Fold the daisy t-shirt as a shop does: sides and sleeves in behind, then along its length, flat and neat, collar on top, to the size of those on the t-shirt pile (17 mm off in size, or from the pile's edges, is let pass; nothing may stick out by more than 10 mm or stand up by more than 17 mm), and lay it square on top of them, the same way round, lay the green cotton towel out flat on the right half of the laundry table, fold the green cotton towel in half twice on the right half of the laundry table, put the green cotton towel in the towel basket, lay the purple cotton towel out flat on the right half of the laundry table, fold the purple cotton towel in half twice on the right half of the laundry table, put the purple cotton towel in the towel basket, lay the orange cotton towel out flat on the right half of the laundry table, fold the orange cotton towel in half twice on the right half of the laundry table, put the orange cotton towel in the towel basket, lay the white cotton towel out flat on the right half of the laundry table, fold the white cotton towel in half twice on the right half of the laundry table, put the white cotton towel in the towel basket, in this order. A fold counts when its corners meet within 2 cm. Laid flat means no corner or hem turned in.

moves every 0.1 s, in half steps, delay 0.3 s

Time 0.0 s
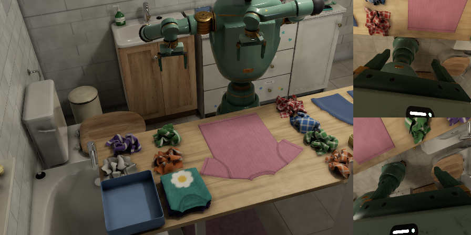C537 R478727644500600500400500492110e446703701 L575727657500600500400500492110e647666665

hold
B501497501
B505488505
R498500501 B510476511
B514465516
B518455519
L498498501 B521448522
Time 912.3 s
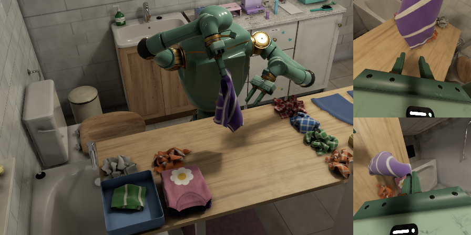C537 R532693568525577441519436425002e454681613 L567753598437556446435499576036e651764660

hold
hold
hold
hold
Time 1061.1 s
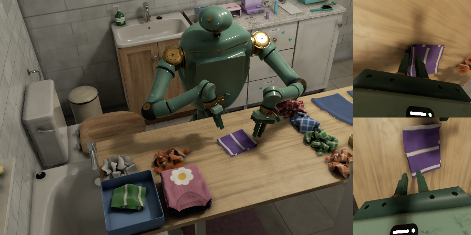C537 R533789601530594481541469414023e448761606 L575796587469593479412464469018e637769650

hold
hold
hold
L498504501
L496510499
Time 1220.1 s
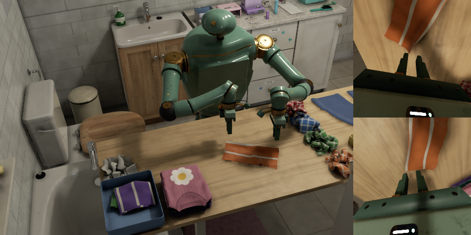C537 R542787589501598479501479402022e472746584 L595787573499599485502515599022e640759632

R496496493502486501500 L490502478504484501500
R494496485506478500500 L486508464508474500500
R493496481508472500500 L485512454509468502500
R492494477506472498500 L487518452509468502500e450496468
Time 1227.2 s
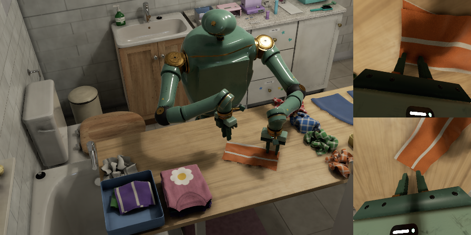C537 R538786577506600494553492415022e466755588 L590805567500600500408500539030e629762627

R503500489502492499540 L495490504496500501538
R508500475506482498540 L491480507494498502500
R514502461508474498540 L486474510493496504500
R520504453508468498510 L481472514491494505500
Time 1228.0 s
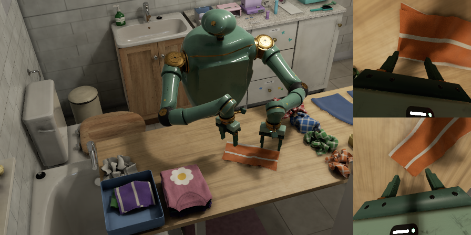C537 R540787569508600501567495426068e471757588 L588799569498600494407500537068e632760628

R542516474506466498500 L463500517489492505500
R551524475508468498500 L459500516488492503500
R557530482508468498500 L456502514488492503500e484520502
R557530490506472498500 L460504513491494505500
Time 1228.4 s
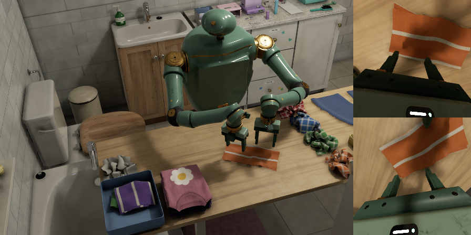C537 R547788561508599510584498446068e482757587 L581796573495599485405500533068e634762630

R547526497504480499500 L466504512493496504500
R534518501502486499500 L474504509494498502500
R517508501 L485502506
R506502500498498501500 L495500504
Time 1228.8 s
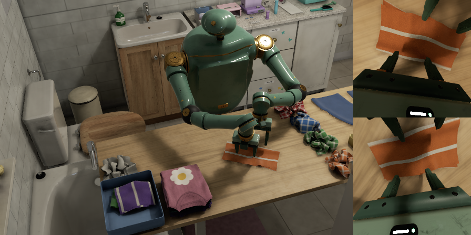C537 R559794557506598519594500467068e500757590 L573797576494597477404500527068e631765630

hold
hold
hold
R499508502 L501510502500498500500
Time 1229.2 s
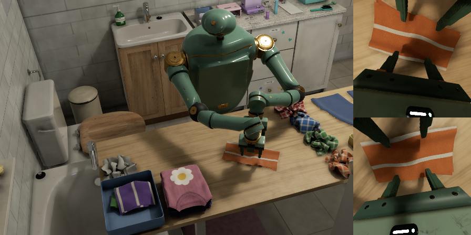C537 R563797557505598521596501473068e506756592 L569797577493596475403500526068e630766630

R497518505 L499520504
R497530505499500498500 L497530505
R499534504 L497536505
R499528504 L497528503
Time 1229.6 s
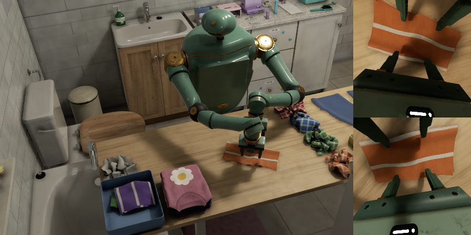C537 R563798557505598520596501473068e506756592 L569799577493596475403500525068e630767630

R501516502 L499518502
R501512502 L498512501
R501510504 L500512500
R501508502498498501500 L500508500
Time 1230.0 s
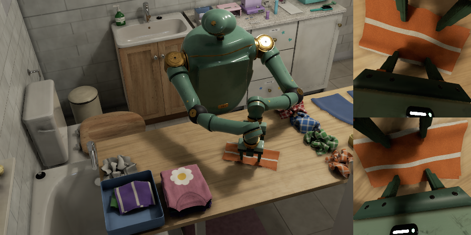C537 R563805557505598520596500473068e505760593 L569805578493596475403500525068e629771633

R500506500 L499508502502500499500
R500506500500500500500
hold
hold
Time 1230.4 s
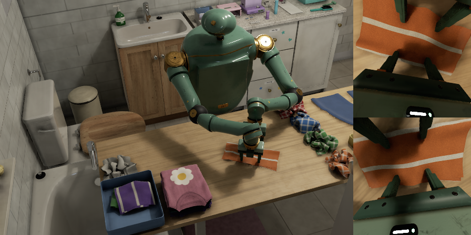C537 R563806558505598519597500474068e506761594 L569806578493596474403500525068e629772633

R500506500500500500495 L499508502500500500495
hold
hold
R500506500502500499495 L500508500502500499495
hold
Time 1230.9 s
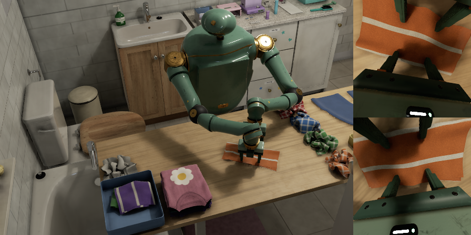C537 R563806558505598519597500474066e506761594 L569806578493596475403500525067e628772633

R501506502500500500495 L500508500502500499495
hold
R498506501500500500495 L501508502500500500495
hold
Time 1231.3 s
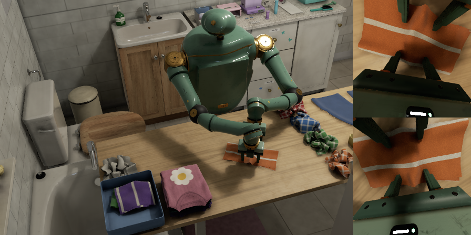C537 R563806558505598520597500474058e506761594 L568806578493597475403499525059e628772633

R498506501502502499495 L500508500500500500495
hold
R500506500500500500495 L501508502502500499495
hold
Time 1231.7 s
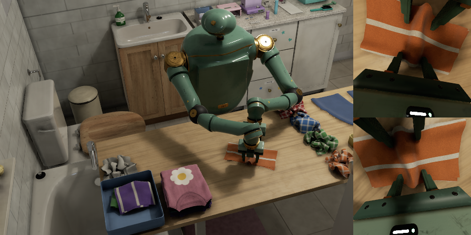C537 R563806558505598519597500474048e506761594 L568806578493596475403499525049e628772633

R500506500500500500495 L500508500502500499495
hold
R500506500502500499497 L502508499500500500497
hold
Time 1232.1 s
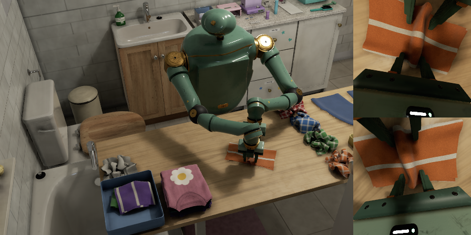C537 R563806558505598519597500474039e506761594 L568806578493597475403499525040e628772633

hold
hold
hold
hold
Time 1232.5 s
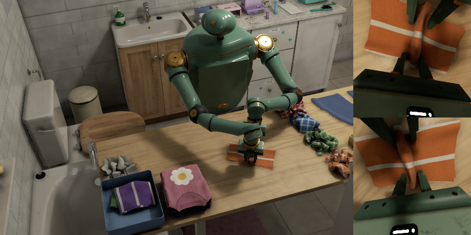C537 R563806558505598520597500474031e506761594 L568806578493597475403499525032e628772633

R498506501500500500504
hold
hold
R500506500500502500497
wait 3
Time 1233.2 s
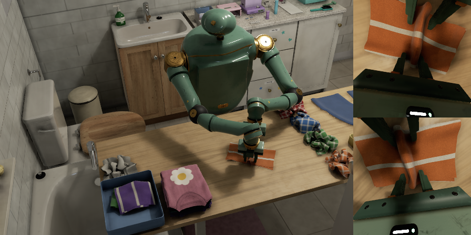C537 R563806558505598519597500474033e506761594 L568806578493597475403499525032e628772633

hold
R500504500500500500495 L500508500502500499495
hold
R498502501502500499495 L500508500500500500495
hold
R500504500500500500495 L500508500500500500495
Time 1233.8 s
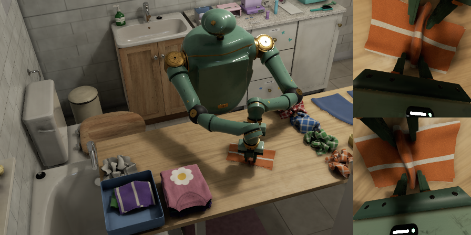C537 R563806558505598519597500474027e506761594 L568806578493597475403499525028e628772633

hold
R500502500500500500495 L501508502502500499495
hold
R500504500500500500496 L501508502500500500496
